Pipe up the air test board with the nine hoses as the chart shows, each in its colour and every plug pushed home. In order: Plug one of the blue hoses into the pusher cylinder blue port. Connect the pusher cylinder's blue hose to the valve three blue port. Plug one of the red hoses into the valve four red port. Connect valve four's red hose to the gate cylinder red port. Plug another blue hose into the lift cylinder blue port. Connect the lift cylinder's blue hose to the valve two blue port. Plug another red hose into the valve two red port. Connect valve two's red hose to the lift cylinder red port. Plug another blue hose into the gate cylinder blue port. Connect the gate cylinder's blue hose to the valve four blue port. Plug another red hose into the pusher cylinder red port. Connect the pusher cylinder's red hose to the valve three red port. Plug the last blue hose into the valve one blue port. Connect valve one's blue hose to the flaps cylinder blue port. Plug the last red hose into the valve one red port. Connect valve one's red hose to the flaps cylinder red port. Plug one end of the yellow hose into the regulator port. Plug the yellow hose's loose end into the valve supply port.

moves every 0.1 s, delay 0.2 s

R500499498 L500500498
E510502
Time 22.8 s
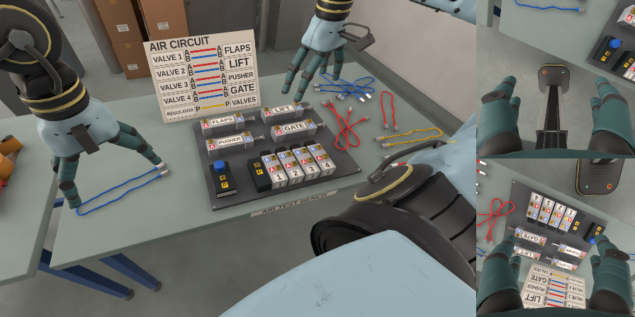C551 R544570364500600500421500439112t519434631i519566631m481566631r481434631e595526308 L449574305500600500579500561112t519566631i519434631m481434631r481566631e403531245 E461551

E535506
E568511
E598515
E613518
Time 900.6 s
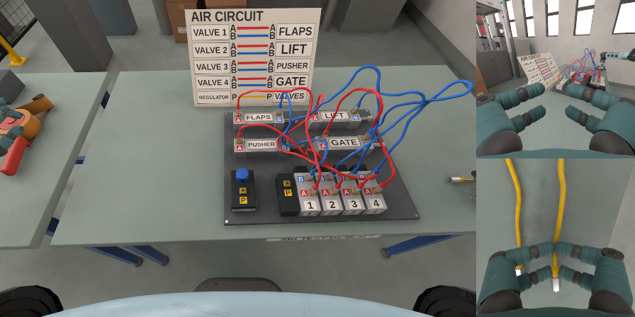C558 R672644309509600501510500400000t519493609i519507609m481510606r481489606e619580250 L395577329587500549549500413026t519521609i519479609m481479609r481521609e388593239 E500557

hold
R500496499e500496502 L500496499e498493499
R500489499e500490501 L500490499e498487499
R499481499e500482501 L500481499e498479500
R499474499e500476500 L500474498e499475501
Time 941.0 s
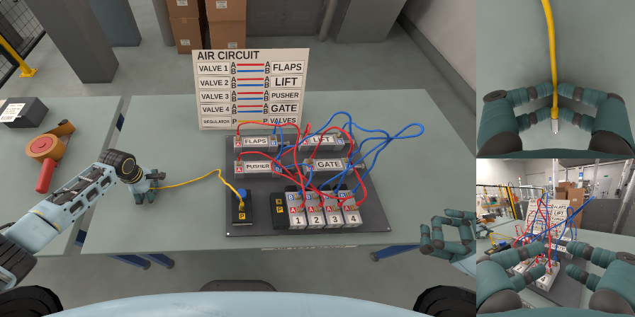C558 R607620290457509590590500544026t519479609i519521609m481521609r481479609e625540251 L425681336508599509504509400002t519508609i519490610m481487608r481511606e399599263 E500557

Lt500495495i500509492m500508496r500494498
Lt500491492i500514488m500512492r500489494
Li500515488m500513492r500489494
Li500514489m500512493
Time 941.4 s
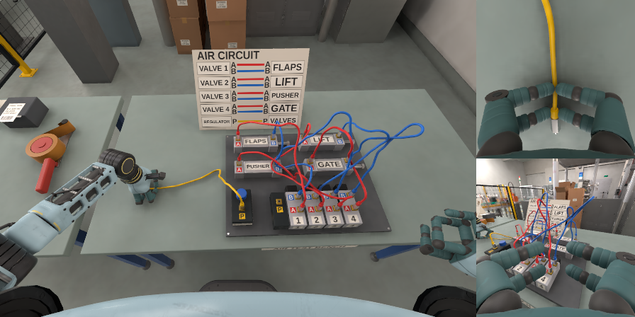C558 R607620290457509590590500544026t519479609i519521609m481521609r481479609e625540251 L425682336509599509504509400000t519507609i519491609m481487607r481510605e399599263 E500557

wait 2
L499503499
L499500499
L499498499
L499497499
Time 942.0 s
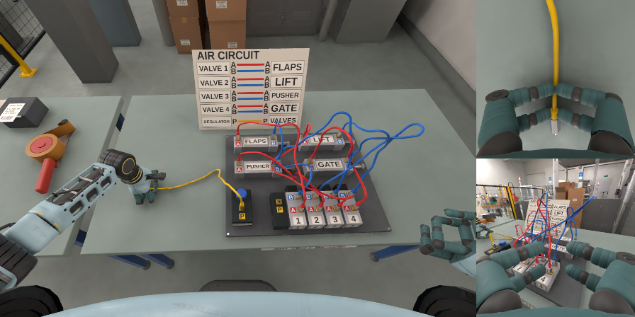C558 R607620290457509590590500544026t519479609i519521609m481521609r481479609e625539251 L425682336509599509504509400000t519507608i519492609m481488606r481509605e399599263 E500557

L499494499
L500492499
L500490499
L500489499
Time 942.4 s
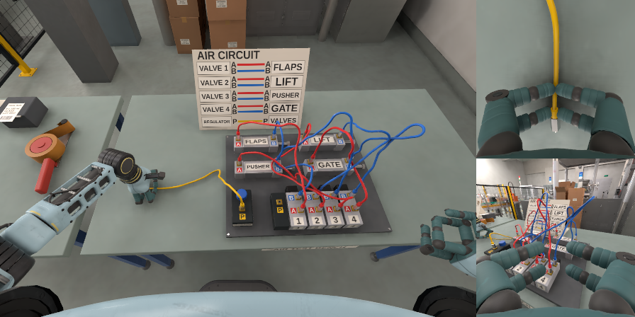C558 R607620290457509590590500544026t519479609i519521609m481521609r481479609e625539250 L425680335509599509504509400000t519507608i519492609m481488607r481509606e399599262 E500557

L499492499
hold
L499499499
hold
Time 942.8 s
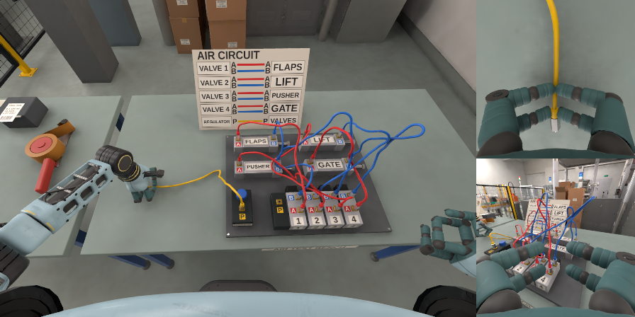C558 R607620290457509590590500544026t519479609i519521609m481521609r481479609e625539250 L425677335509599509504509400000t519507608i519492609m481488608r481509606e398598261 E500557

hold
L500489499499500495500
L500477498499499489500
L501461496499498481500
L501452495499497475500
L501448494500495471500
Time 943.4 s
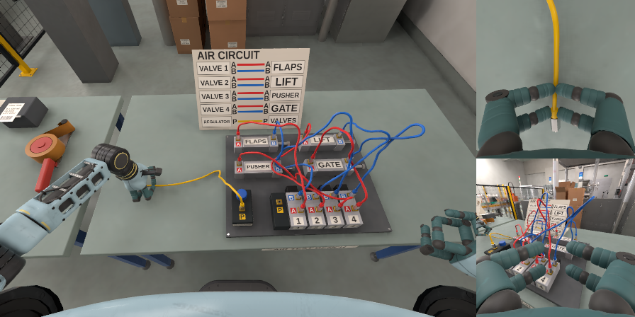C558 R607620290457509590590500544026t519479609i519521609m481521609r481479609e625539250 L425674335514599508504508400000t519507608i519492609m481488608r481509606e396596260 E500557

L501450493500493470500
L502455492501491470500
L504458492502489471500
L504461491503487472500
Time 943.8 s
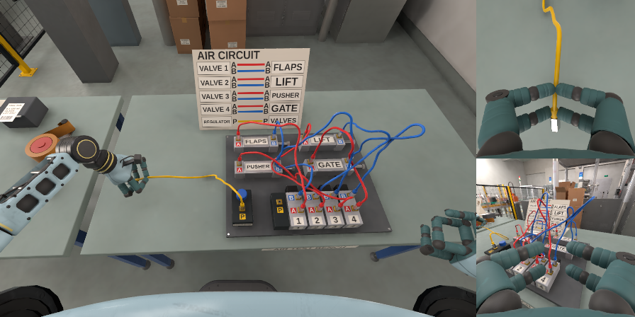C558 R607620290456509590590500544026t519479609i519521609m481521609r481479609e625539250 L427657333543590509512505401000t519507608i519492609m481488608r481509606e389591255 E500557

L505463490505486472500
L505465489507486473500
L505466487508485473500
L506466486510485474500
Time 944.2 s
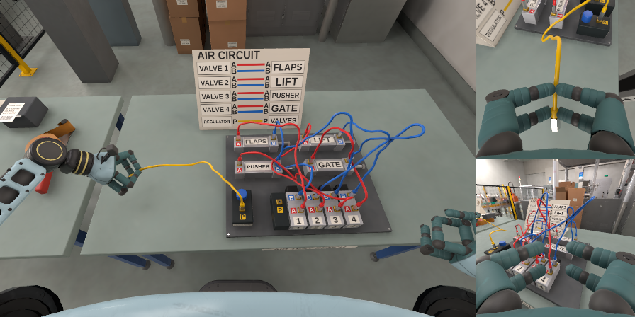C558 R607620290456509590590500544026t519479609i519521609m481521609r481479609e625539250 L429643331567571520527501404000t519507608i519492609m481488608r481509606e385589245 E500557

L506466485511485474500
L506466483513486475500
L506468482514486476500
L505473483512488480500
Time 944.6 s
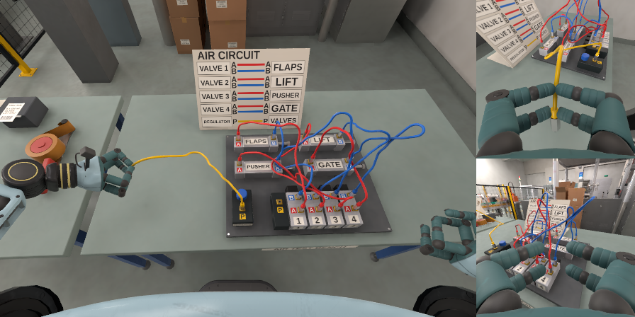C558 R607620290456509590590500544026t519479609i519521609m481521609r481479609e626539251 L432631327580545539544500410000t519507608i519492609m481488608r481509606e387591230 E500557

L504479487510490484500
L502487492506494490500
hold
hold
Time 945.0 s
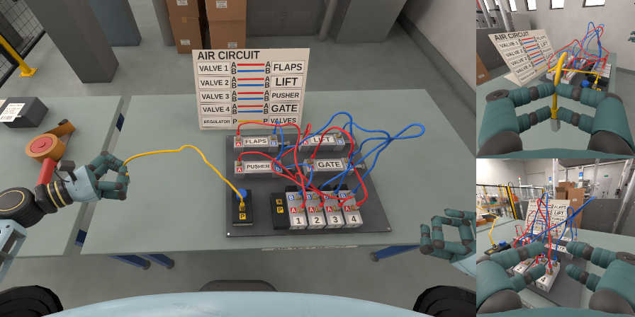C558 R607620290457509590590500544026t519479609i519521609m481521609r481479609e625539251 L433620322581519555557500418000t519507608i519492609m481488608r481509606e396597217 E500557

hold
hold
hold
hold
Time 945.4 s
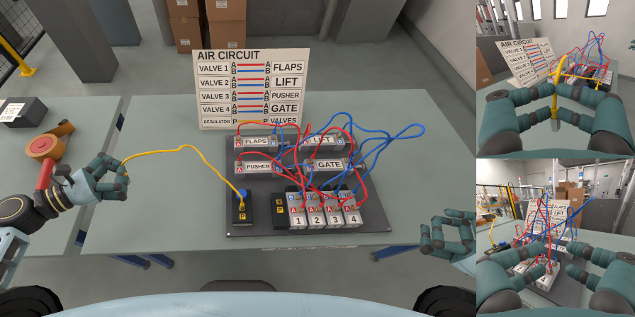C558 R607620290457509590590500544026t519479609i519521609m481521609r481479609e625539251 L434619321580514558559500419000t519507608i519492609m481488608r481509606e399598214 E500557

B499494500
B498482500
B497469500
B495458500
B494450500
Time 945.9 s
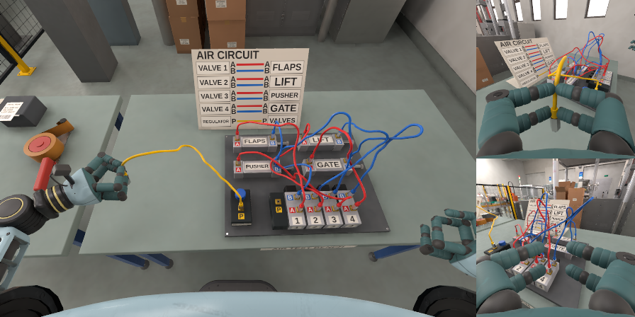C558 R608619290457510590590500544026t519479609i519521609m481521609r481479609e628539250 L434619321580514558558499419000t519507608i519492609m481488608r481509606e401598214 E500557

B494446500
B494447500
B494452500
B495459500
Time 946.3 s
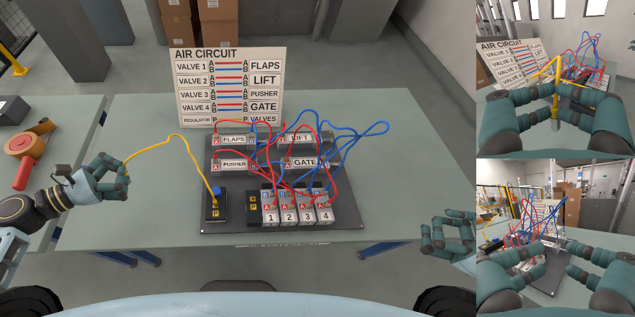C558 R607620290457509590590500544026t519479609i519521609m481521609r481479609e625540251 L434619321580514558558500419000t519507608i519492609m481488608r481509606e398598215 E500557

B497470500
B499483500
hold
hold
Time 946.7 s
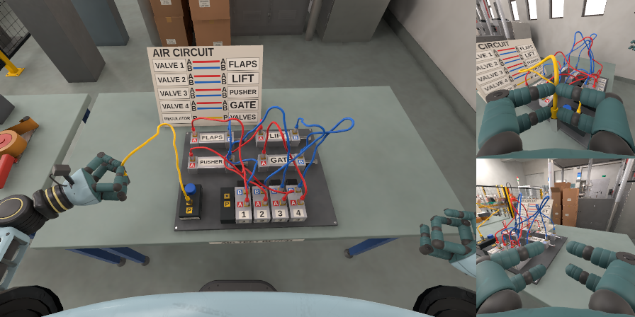C558 R606620290456509590590500544026t519479609i519521609m481521609r481479609e624539251 L433619321580514558559500419000t519507608i519492609m481488608r481509606e397598215 E500557

hold
hold
hold
hold
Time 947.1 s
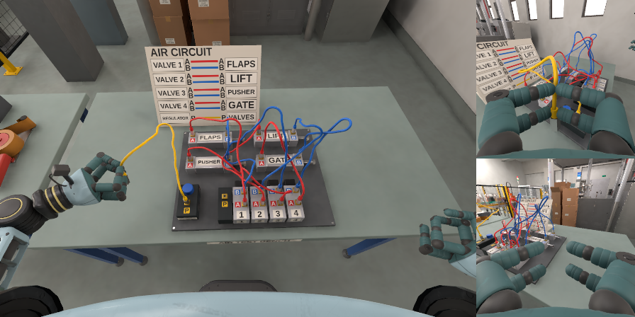C558 R607620290456509590590500544026t519479609i519521609m481521609r481479609e626539251 L433619321580514558559499419000t519507608i519492609m481488608r481509606e400598214 E500557

hold
hold
hold
hold
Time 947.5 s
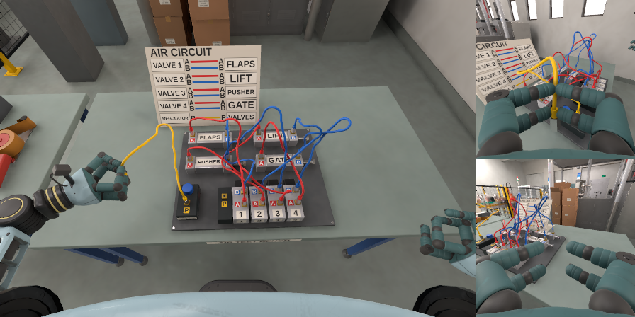C558 R607620290456509590590500544026t519479609i519521609m481521609r481479609e625539251 L433619321580514558559500419000t519507608i519492609m481488608r481509606e398598215 E500557

hold
hold
hold
hold
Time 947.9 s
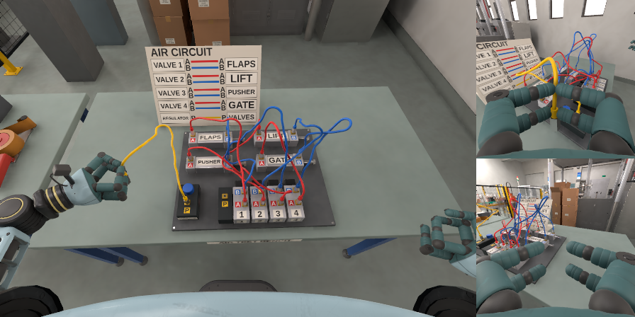C558 R607620290457509590590500544026t519479609i519521609m481521609r481479609e626539251 L434619321580514558559499419000t519507608i519492609m481488608r481509606e399598215 E500557

hold
hold
Le496496500
Le490491500
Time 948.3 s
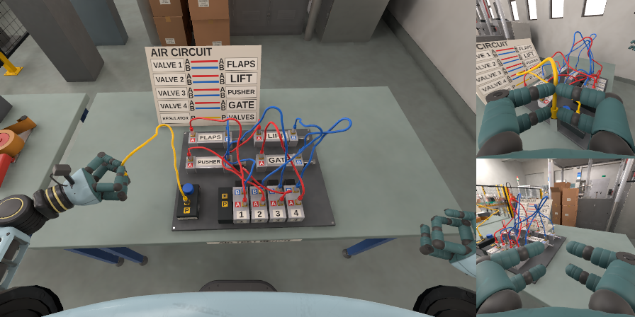C558 R607620290457509590590500544026t519479609i519521609m481521609r481479609e625539251 L434619321580514558559499419000t519507608i519492609m481488608r481509606e399598215 E500557

Le485487501
L504500497500499499500
L509500494501498499500
L518500489502496498500e509499485
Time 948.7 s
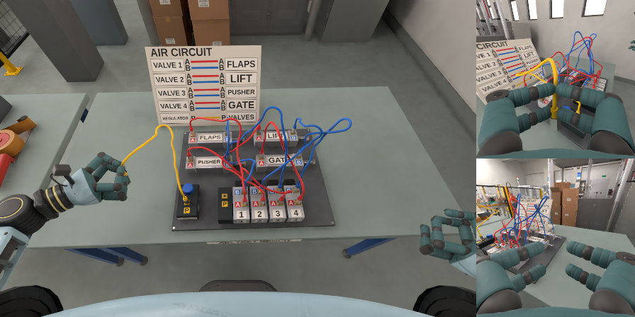C558 R607620290456509590590500544026t519479609i519521609m481521609r481479609e625539251 L434619321580514558559500419000t519507608i519492609m481488608r481509606e396596215 E500557

L525499486503495497500
L534500483503493497500
L540500481504492496500
L545501481504490496500
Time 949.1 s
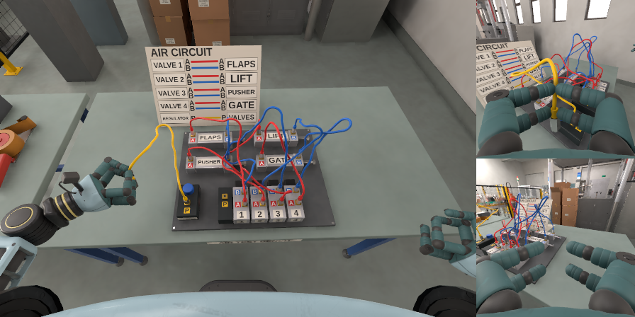C558 R607620290457509590590500544026t519479609i519521609m481521609r481479609e625540251 L440619318578511562562500422000t519507608i519492609m481488608r481509606e398595210 E500557

L547503482504490496500
L548505485503489497500
L548508488503489497500e542505479
L548511491503489498500e545506484
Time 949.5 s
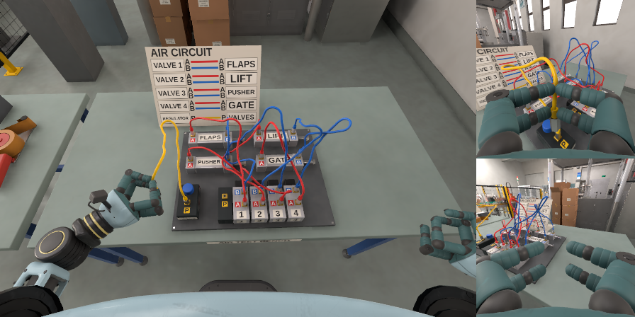C558 R607620290457509590590500544026t519479609i519521609m481521609r481479609e625540251 L455620312570505571571500430000t519507608i519492609m481488608r481509606e410597200 E500557

L547514493502490498500e546506488
L545519498502491498500e549507494
L543523502501491499500e552508500
L540526509501492499500e552510508
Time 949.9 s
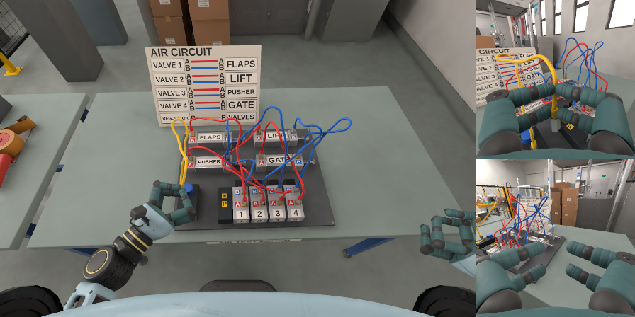C558 R607620290457509590590500544026t519479609i519521609m481521609r481479609e625539251 L472624309560501580580500440000t519507608i519492609m481488608r481509606e425599194 E500557

L535528515501493499500e548512515
L530530522500495500500
L525532527498496501500
L518530529496498502500e509519531
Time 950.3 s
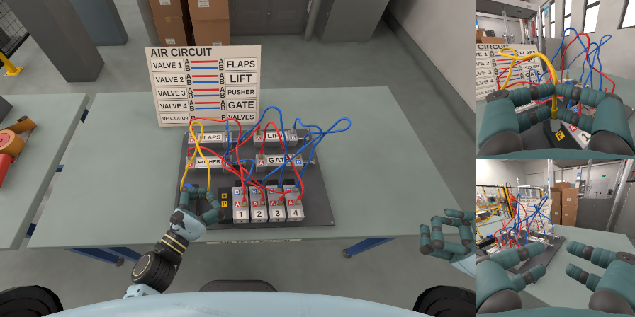C558 R607620290457509590590500544026t519479609i519521609m481521609r481479609e625539251 L485633313551498586586500449000t519507608i519492609m481488608r481509606e444602196 E500557

L511526527496499502500e499518529
L506521523496500502500e493515525
L502516518496500502500
L501510511
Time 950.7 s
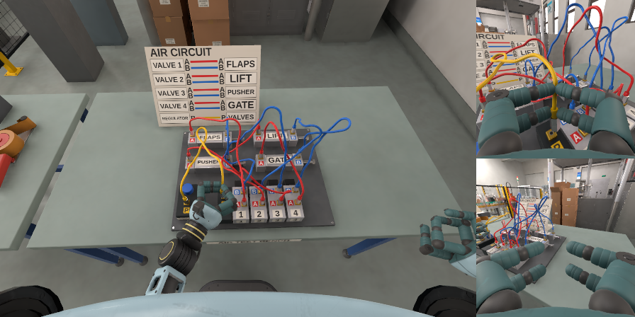C558 R607620290457509590590500544026t519479609i519521609m481521609r481479609e625539251 L492643322549501587587500451000t519507608i519492609m481488608r481509606e451608205 E500557

hold
L499501501
hold
hold
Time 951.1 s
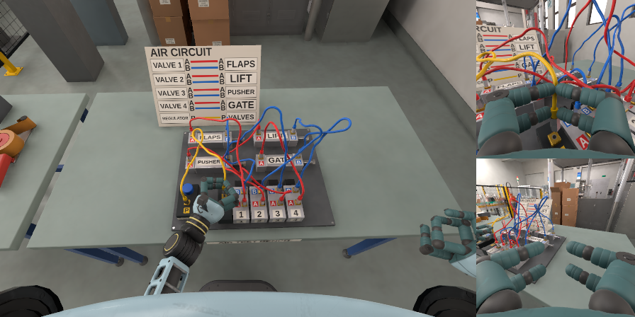C558 R607620290457509590590500544026t519479609i519521609m481521609r481479609e625539251 L493646326549504587587500451000t519507608i519492609m481488608r481509606e450611211 E500557

hold
hold
Le493501501
Le488502502
L499502499501500500500
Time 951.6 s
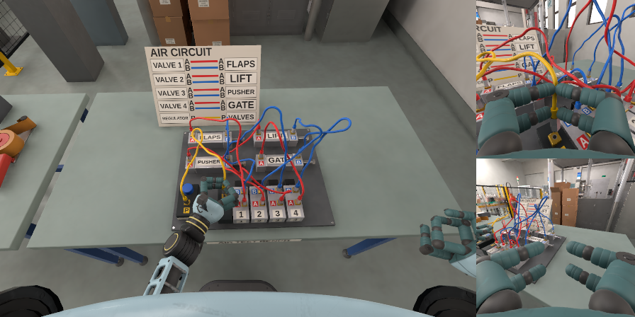C558 R607620290457509590590500544026t519479609i519521609m481521609r481479609e625539251 L492646326549505587587500451000t519507608i519492609m481488608r481509606e450611211 E500557

L499504498505500500500
L498506497508500500500
L499508496509500500500e512501505
L498507496507500500500e507502506
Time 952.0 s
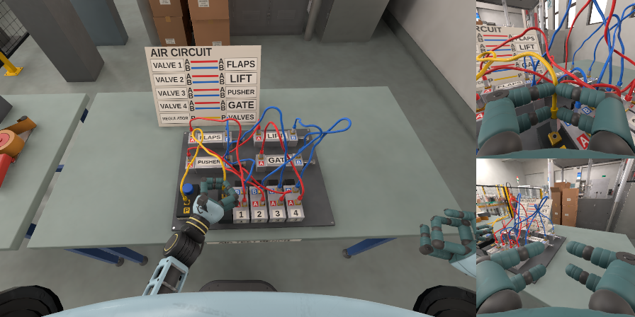C558 R607620290457509590590500544026t519479609i519521609m481521609r481479609e625539251 L492647326549503587587501451000t519507608i519492609m481488608r481509606e448612211 E500557

L498506497505500500500e503502505
L498505498
L499505499
L499504499
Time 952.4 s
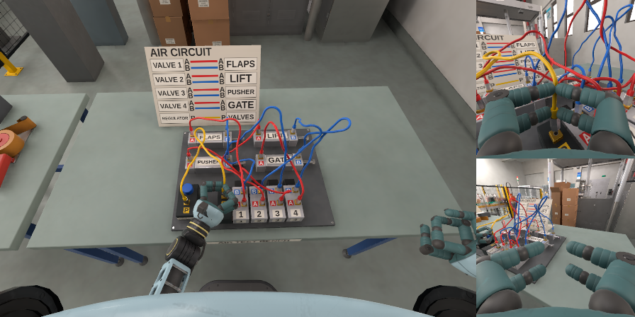C558 R607620290457509590590500544026t519479609i519521609m481521609r481479609e625539251 L492649325549495587587505452000t519507608i519492609m481488608r481509606e451612213 E500557

L499503500
hold
hold
hold
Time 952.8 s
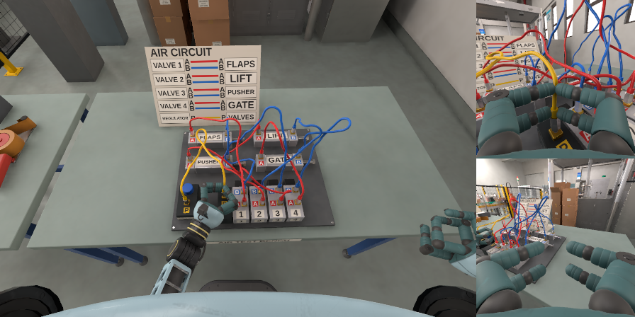C558 R607620290457509590590500544026t519479609i519521609m481521609r481479609e625539251 L492650325549494587587505452000t519507608i519492609m481488608r481509606e452612214 E500557

hold
L499502499
L499504499
L499505499e497501503
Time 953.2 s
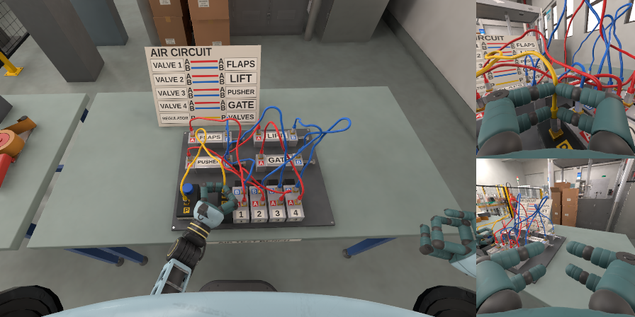C558 R607620290457509590590500544026t519479609i519521609m481521609r481479609e625539251 L492650325549495587587505452000t519507608i519492609m481488608r481509606e452612214 E500557

L498507500499500499500
L498508500
L499509500
L499510500
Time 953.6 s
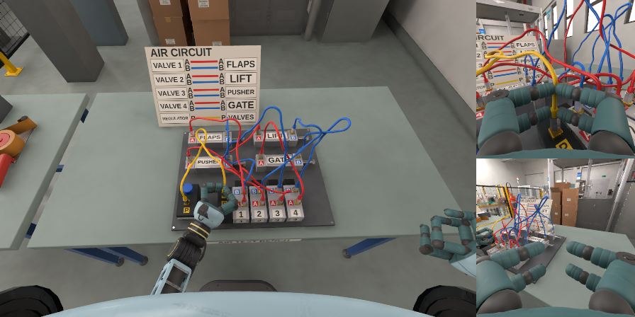C558 R607620290456509590590500544026t519479609i519521609m481521609r481479609e625540251 L492651325549494587587505452000t519507608i519492609m481488608r481509606e451613215 E500557

L499511500
L498510500500500500500
hold
hold
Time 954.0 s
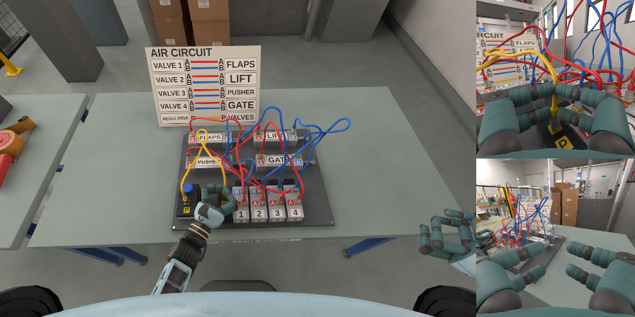C557 R607620290457509590590500544026t519479609i519521609m481521609r481479609e625540251 L492653325549495587587504452000t519507608i519492609m481488608r481509606e451613216 E500557

hold
hold
L499505500t500493494i500511490m500511492r500492494
L499503499t500501498i500502496m500503497r500500499
Lt500511500i500491499m500495500r500509502
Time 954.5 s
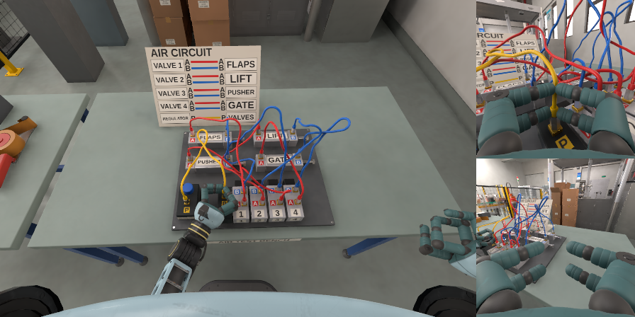C557 R607620290457509590590500544026t519479609i519521609m481521609r481479609e625540251 L492653326549495587587505452000t519507608i519492609m481488608r481509606e451613216 E500557

Lt500513501i500487500m500492501r500512503
L499501500t500512501i500487501m500491501r500512503
Lt500505501i500493501m500493501r500507502
L497497496m500497501r500502501
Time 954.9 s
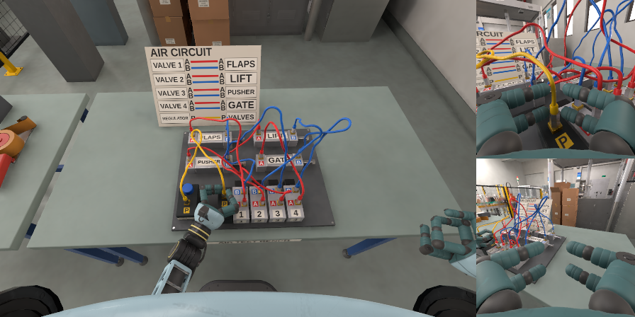C558 R607620290457509590590500544026t519479609i519521609m481521609r481479609e625539251 L492654324549495587587505451018t519518609i519483608m481482608r481517608e451613215 E500557

L495497492m500500501
L493497485m500501500
L491498479
L490498472
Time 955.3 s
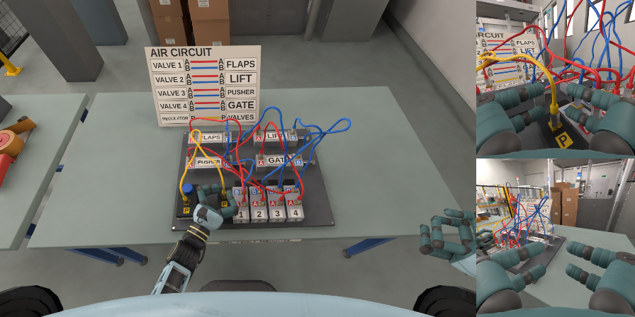C558 R607620290456509590590500544026t519479609i519521609m481521609r481479609e625539251 L491653323549495587587505452026t519521609i519479609m481478609r481521609e451612214 E500557

L489497464
L488493457e494482466
L487488452e492477462
L482483452
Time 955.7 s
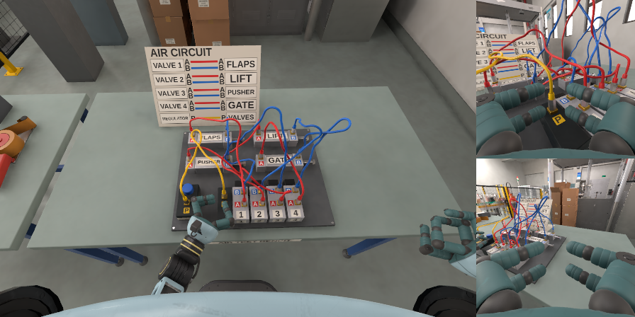C558 R607620290456509590590500544026t519479609i519521609m481521609r481479609e625539251 L488652313549495587587505452026t519521609i519479609m481479609r481521609e450609207 E500557

L477478455
L471473460
L467470466
L462469473501501500500
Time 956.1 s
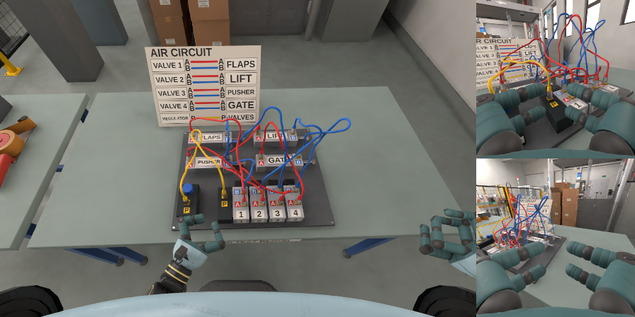C558 R607620290456509590590500544026t519479609i519521609m481521609r481479609e625540251 L481646297549496587587504452026t519521609i519479609m481479609r481521609e446600193 E500557

L458469479500502500500
L455470485499503500500
L452471490498504500500e477477486
L451473496498505501500e491485491
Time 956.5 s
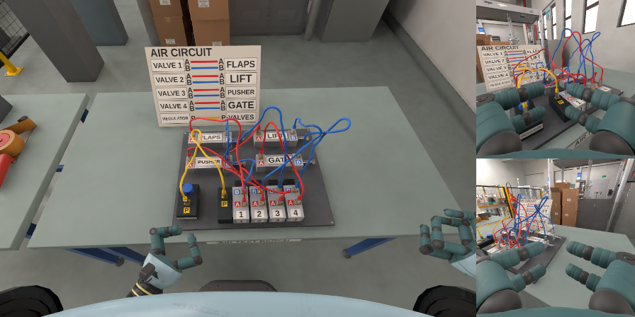C558 R607620290456509590590500544026t519479609i519521609m481521609r481479609e625540251 L468635288550497586586505450026t519521609i519479609m481479609r481521609e439589183 E500557

L450475500497505501500e501493496
L449477504496505501500e503501500
L448479507496506501500e499509505
L447481510496506502500e495517511
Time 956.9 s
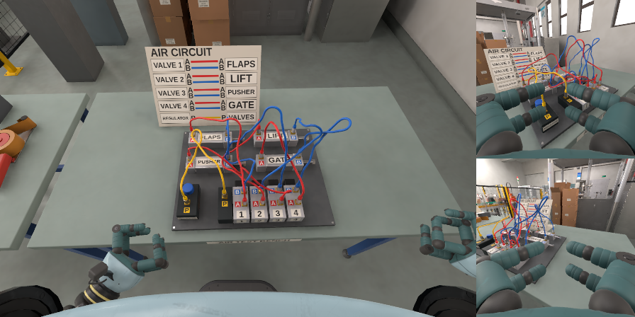C558 R607620290456509590590500544026t519479609i519521609m481521609r481479609e625540251 L452626287556501583583504444026t519521609i519479609m481479609r481521609e433583179 E500557

L446483513495506502500e492524517
L447486514495506502500e487527521
L450488515495505502500e478524523
L455490515496505501500
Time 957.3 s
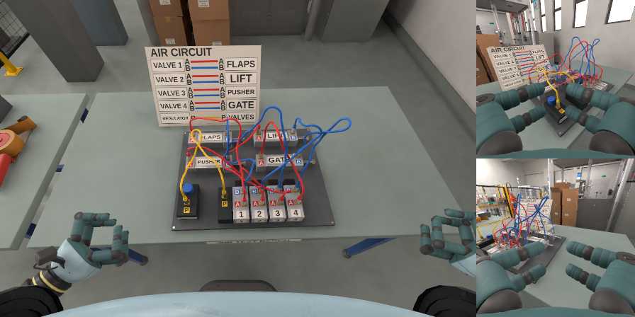C558 R607620290456509590590500544026t519479609i519521609m481521609r481479609e625539251 L434620290562507578578502437026t519521609i519479609m481479609r481521609e431587182 E500557

L461491514496505501500
L468493512497504501500
L476495509497503501500
L485497506
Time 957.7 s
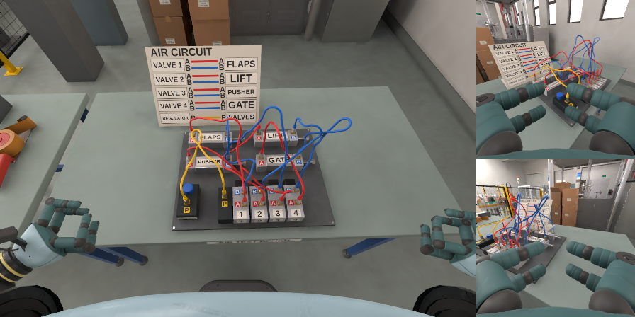C558 R607620290456509590590500544026t519479609i519521609m481521609r481479609e625539251 L420616295568512573573500432026t519521609i519479609m481479609r481521609e422593189 E500557

hold
hold
hold
hold
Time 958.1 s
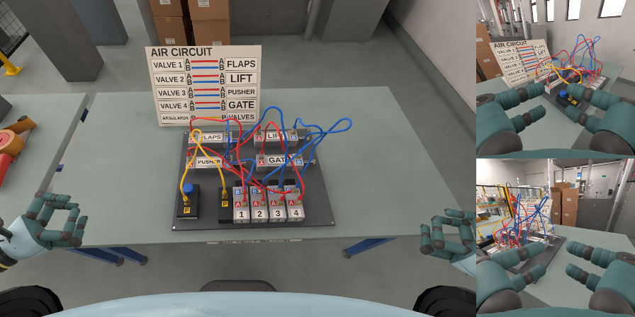C558 R607620290456509590590500544026t519479609i519521609m481521609r481479609e625539251 L415615297569514571572499430026t519521609i519479609m481479609r481521609e415594193 E500557

hold
hold
hold
L500501500
